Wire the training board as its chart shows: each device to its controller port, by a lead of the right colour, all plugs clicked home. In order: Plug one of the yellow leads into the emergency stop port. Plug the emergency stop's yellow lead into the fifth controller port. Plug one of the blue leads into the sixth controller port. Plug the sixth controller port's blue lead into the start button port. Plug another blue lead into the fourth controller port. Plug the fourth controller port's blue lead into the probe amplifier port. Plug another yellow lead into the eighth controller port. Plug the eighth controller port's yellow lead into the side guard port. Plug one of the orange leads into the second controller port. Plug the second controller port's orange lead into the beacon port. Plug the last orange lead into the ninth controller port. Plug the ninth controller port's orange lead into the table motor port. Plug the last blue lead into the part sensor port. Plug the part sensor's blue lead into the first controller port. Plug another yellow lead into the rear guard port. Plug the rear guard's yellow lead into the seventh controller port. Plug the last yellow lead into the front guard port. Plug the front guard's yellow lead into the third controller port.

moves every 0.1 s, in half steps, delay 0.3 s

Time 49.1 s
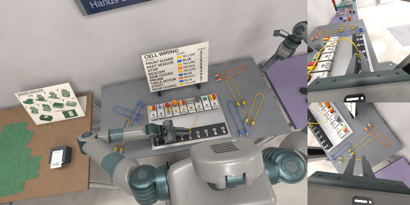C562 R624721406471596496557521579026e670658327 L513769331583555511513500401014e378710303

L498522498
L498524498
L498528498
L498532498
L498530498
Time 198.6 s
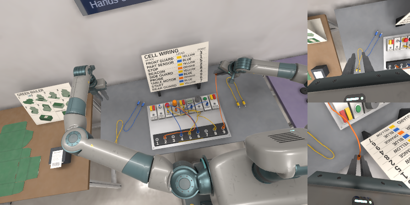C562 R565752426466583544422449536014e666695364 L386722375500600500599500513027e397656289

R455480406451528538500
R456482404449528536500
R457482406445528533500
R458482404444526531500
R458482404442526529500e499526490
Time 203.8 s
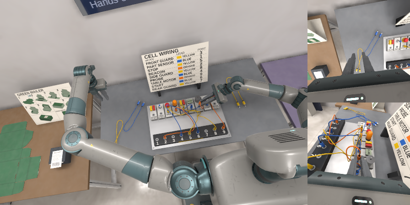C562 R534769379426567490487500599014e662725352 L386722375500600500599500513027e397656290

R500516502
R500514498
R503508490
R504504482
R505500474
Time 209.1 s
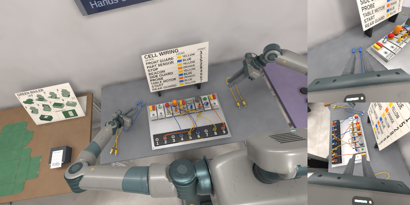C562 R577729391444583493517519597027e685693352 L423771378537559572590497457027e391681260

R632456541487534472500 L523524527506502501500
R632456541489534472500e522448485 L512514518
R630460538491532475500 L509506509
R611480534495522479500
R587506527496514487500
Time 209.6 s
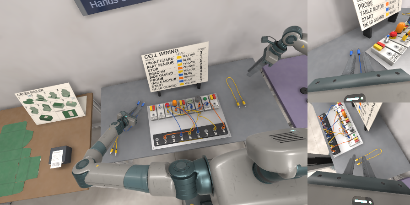C562 R605720400461592495544523587027e691681348 L428778384538553576589500455027e393690264

R550526516
R523532509
R504524500500502498500
R498514500 L500498498
R498506498
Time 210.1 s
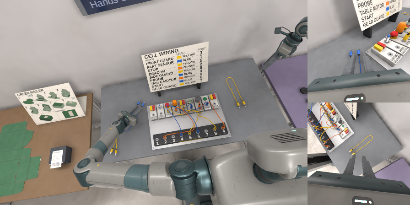C562 R624719406470595495557522579027e695676344 L428778385538553576589500455027e393692266

hold
hold
hold
hold
hold
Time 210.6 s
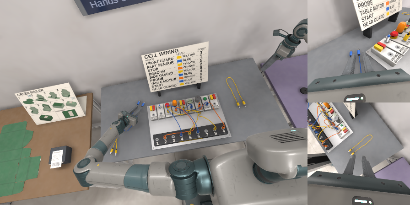C562 R624721407471595496558521579027e695677344 L428778385538553576589500455027e393692266

R500498496 L500500498
L498500498
hold
hold
R500500498
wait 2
L509508511500498500494
L517518526
L525526541
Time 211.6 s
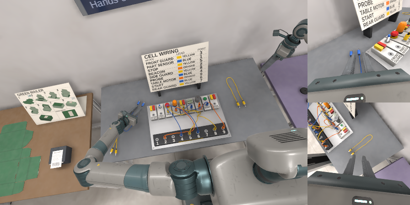C562 R624722406471595496558521579027e695677344 L428779385538553576589500455027e393692266

L524528547
L521526541
L516522530
L510514515
L505508507
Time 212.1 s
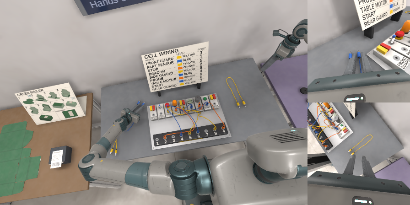C562 R624722406471596496558521579027e695677344 L432783392538553576589500455021e395697271

L502504500
L502502500500498500479
hold
hold
hold
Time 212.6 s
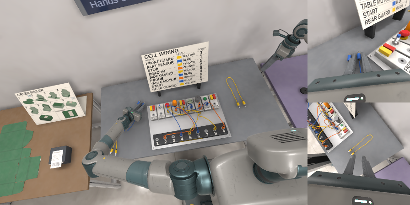C562 R624721406471595496558521579027e695677344 L433786395538553576590500456021e397700275

R500498498
hold
hold
hold
L502486498
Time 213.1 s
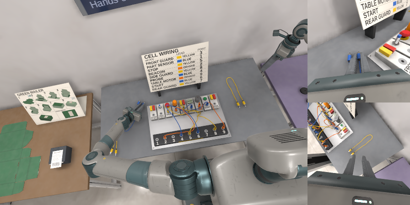C562 R624722406471595496558521579027e695677344 L433786395537553577590500456014e397701275

L502466496
L504440499497498496500
L504424497491496491500
L505424495486494484500
L505438495480490479500e490426517
L503450494475488475500e495440522
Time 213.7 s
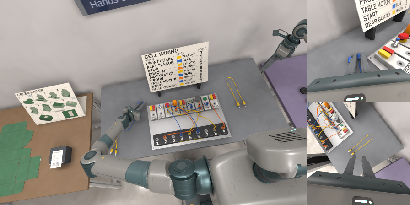C562 R624722407471596496558521579027e695677344 L433782395537553576590499456014e396696275

L505456495471484470500e497438522
L505454495470482468500e500438528
L507454493466478468500e501436526
L507452493466478467500e501442524
L507456491466478469500e506450519
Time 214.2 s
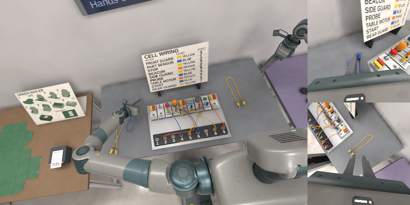C562 R624721406471596496558521579027e695677344 L434769395540558571591480465014e394681278

L509462491469480474500e504462517
L509466491472482478500e503472510
L511466489470482478500e503474508
L516462488469478476500e503476508
L520460482463474473500e503472506
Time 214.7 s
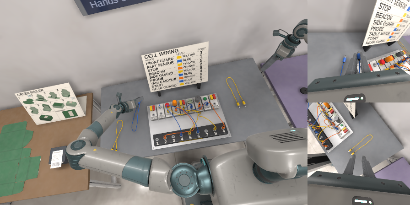C562 R624722406471595496558521579027e695677344 L435760393544564563587453487014e394669281

L525458481461472471500e503474506
L527460475457470470500e502482502
L532462472455468470500e502486502
L536466468453466472500e501492504
L541470465451464472500e501494504
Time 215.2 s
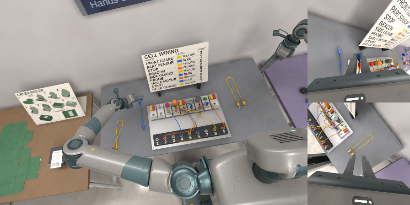C562 R624722406471596496558521579027e695677344 L438752391546570554577438515014e394663281

L547474462447460473500e501500506
L550480458443456473500e502506512
L552484454439454474500e502514514
L554486452438452476500e504512519
L556486453436450478500
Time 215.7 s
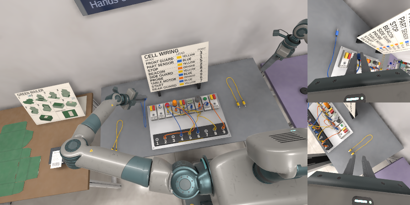C562 R624722406471595496558521579027e695677344 L446746384550577541555436554014e394661280

L556490453436448482500
L552504458436448484500e511490540
L547530464439450488500e512502546
L538566472447456491500e517516559
L530594484458466495500e520524565
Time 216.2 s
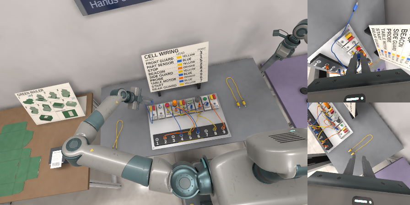C562 R624721406471596496558521579027e695677344 L457743375552583523518464591014e395662283

L521610491474480497500e521532561
L515604496e515536544
L508580497e510530530
L504552497
L502530496
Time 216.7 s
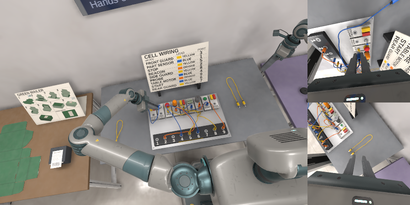C562 R624722406471596496558521579027e695677344 L465757370553585507488499599014e398665294

L502514498
hold
hold
hold
L500498498
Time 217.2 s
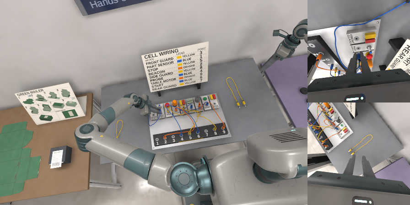C562 R624721406471595496558521579027e696677344 L466769370553585507487500599014e399670298

hold
hold
hold
hold
hold
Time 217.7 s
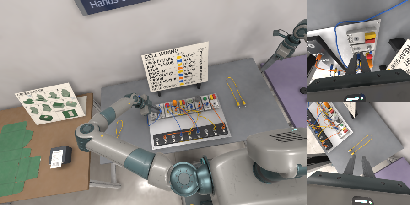C562 R624722406471595496558521579027e696677344 L466769370553585507487500599014e399670298

hold
hold
hold
hold
hold
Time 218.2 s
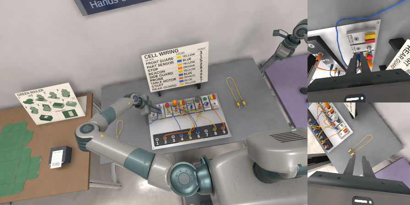C562 R624722406471595496558521579027e696677344 L466769370553585507487500599014e399670298

hold
hold
hold
hold
hold
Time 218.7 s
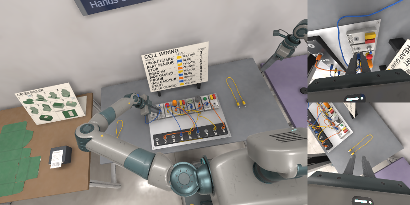C562 R624722406471595496558521579027e695677344 L466769370553585507487500599014e399670298

hold
hold
hold
hold
hold
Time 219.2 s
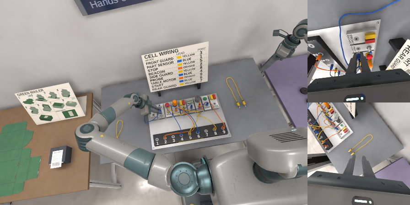C562 R624722406471595496558521579027e695677344 L466769370553585507487500599014e399670298

hold
hold
hold
hold
hold
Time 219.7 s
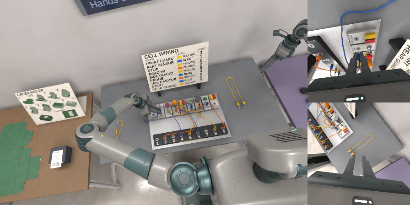C562 R624722406471595496558521579027e696677344 L466769370553585507487500599014e399670298

hold
hold
L500500498
L500504498
L498510498
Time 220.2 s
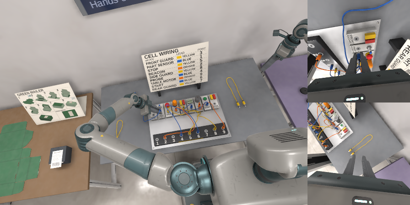C562 R624722406471595496558521579027e696677344 L466769370553585507487500599014e399670298

L498514498
L498516498
L500520498
L500522498
L500528498
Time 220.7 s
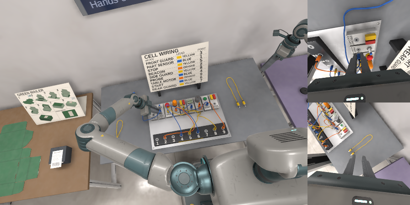C562 R624722406471595496558521579027e696677344 L466771370553585506487500599014e400670299

L500530498
L500528498500498502500
L500524498500498502500
hold
hold
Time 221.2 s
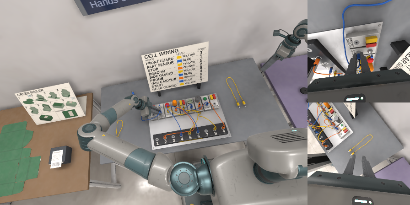C562 R624721406471595496558521579027e695677344 L466775370553584507488500599014e400673300

hold
hold
hold
hold
hold
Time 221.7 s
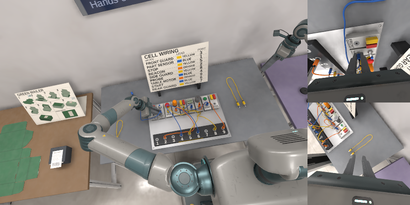C562 R624722406470595496558521579027e695677344 L466776370554584507487500599014e400673300

hold
hold
hold
hold
hold
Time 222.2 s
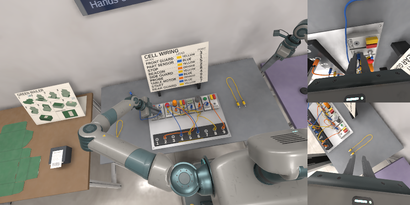C562 R624722406471595496558521579027e695677344 L466776370554584507487500599014e400674300

hold
hold
hold
hold
hold
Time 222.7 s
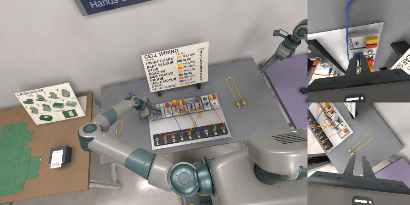C562 R624721406471595496558521579027e695677344 L466776370554584507487500599014e400674300

hold
hold
hold
hold
hold
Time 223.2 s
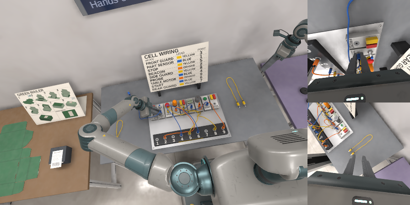C562 R624721406471595496558521579027e695677344 L466776370554584507487500599014e400674300

hold
hold
hold
hold
hold
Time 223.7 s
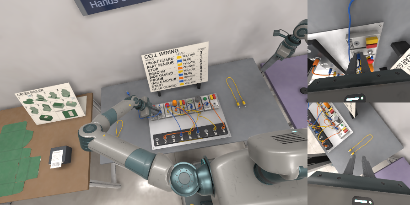C562 R624721406471595496558521579027e695677344 L466776370554584507487500599014e400674300

hold
hold
hold
hold
hold
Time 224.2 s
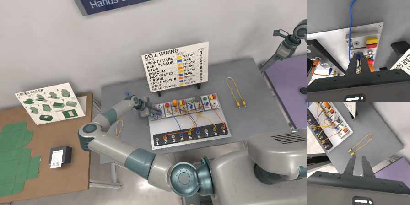C562 R624721406471595496558521579027e695677344 L466776370554584507487500599014e400674300

hold
hold
hold
hold
hold
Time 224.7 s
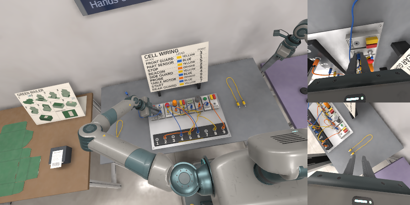C562 R624721406471595496558521579027e695677344 L466776370554584507487500599014e400674300

hold
hold
L498508498
L498502498500500504510
L498500498
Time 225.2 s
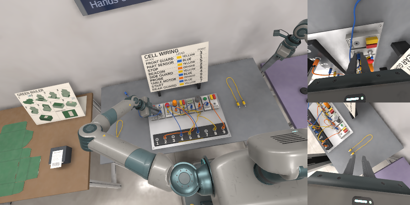C562 R624721406471595496558521579027e695677344 L466776370554584507487500599014e400674300

hold
L500492496
hold
hold
hold
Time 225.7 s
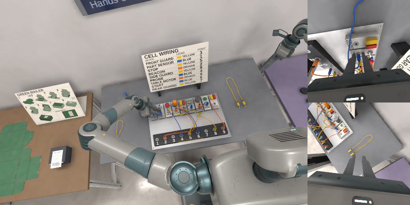C562 R624722407471595496558521579027e695677344 L466776370553585507487500599024e400673300

L494490497
L488474497
L476444495
L468416494
L465386494500500504500
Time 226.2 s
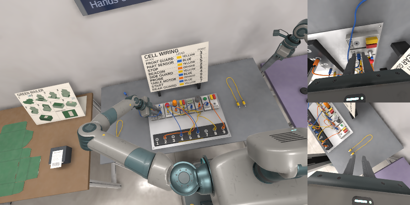C562 R624721406471595496558521579027e695677344 L466775370552585507487500599024e400672300

L464368496499500510503e489442462
L466364502497500524500e498440484
L462376513494500535500e509440509
L447414538492500545500
L428454562492500549500
